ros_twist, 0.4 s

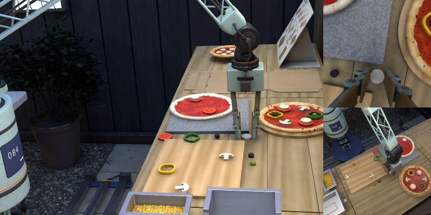R 893 240 24, 0 0 -100, 100 5 0, 35. Camera 973 -1309 780, -22 90 -39, 98 20 -8

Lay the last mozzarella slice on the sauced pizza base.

twist: {linear: {x: -0.003, y: 0.001, z: 0.042}, angular: {x: 0.00, y: 0.00, z: 0.02}}
gripper: {position: 0.032}
